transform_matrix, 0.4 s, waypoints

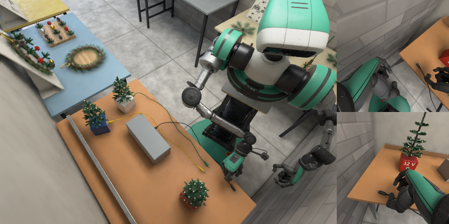R 458 154 848, 27 41 -87, 90 -43 8, 13, tips 17 28 107, 17 67 108, 7 43 74, -10 41 66, -21 39 59. L 346 290 892, 16 -72 -68, -57 -63 53, 15, tips 17 -26 107, 17 -68 108, 7 -44 75, -10 -40 66, -21 -40 59. Base. Camera 807 -15 1776, -43 -29 -85, -58 81 2
right matrix: 0.341 0.901 0.268 0.458 0.806 -0.427 0.410 0.154 0.484 0.077 -0.872 0.848; gripper: 0.013; thumb: 0.017 0.028 0.107; index: 0.017 0.067 0.108; middle: 0.007 0.043 0.074; ring: -0.010 0.041 0.066; little: -0.021 0.039 0.059
left matrix: 0.805 -0.572 0.156 0.346 -0.307 -0.627 -0.716 0.290 0.508 0.529 -0.680 0.892; gripper: 0.015; thumb: 0.017 -0.026 0.107; index: 0.017 -0.068 0.108; middle: 0.007 -0.044 0.075; ring: -0.010 -0.040 0.066; little: -0.021 -0.040 0.059
base: 0.000 0.000 0.000

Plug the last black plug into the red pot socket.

right matrix: 0.337 0.915 0.222 0.467 0.812 -0.402 0.424 0.160 0.477 0.038 -0.878 0.824; thumb: 0.017 0.027 0.106; index: 0.017 0.066 0.108; middle: 0.007 0.043 0.075; little: -0.021 0.039 0.058
left gripper: 0.014; thumb: 0.018 -0.026 0.106
